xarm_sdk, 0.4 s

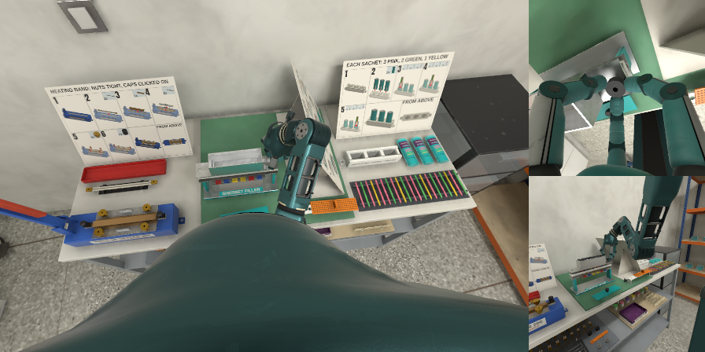R 498 -89 165, 9 13 -99, -82 -56 -15, 21, tips 0 -23 151, 16 9 151, -13 7 150. Base. Head -7 62. Camera 93 -9 824, 47 -6 -88, -12 -99 0
arm.set_servo_cartesian([498.4, -89.3, 164.8, -171.2, 3.3, -55.1])
arm.set_gripper_position(119)
arm.move_thumb(0.0, -22.8, 151.1)
arm.move_index(16.2, 9.3, 150.8)
arm.move_middle(-12.6, 7.3, 150.0)
base.move(0.0, 0.0, 0.0)
head.move(-7.0, 62.0)

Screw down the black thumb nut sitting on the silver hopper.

arm.set_servo_cartesian([499.6, -88.2, 164.4, -170.7, 3.4, -39.8])
arm.set_gripper_position(11)
arm.move_thumb(0.0, 1.4, 138.2)
arm.move_index(-13.6, -7.8, 128.6)
arm.move_middle(15.4, -8.8, 128.6)
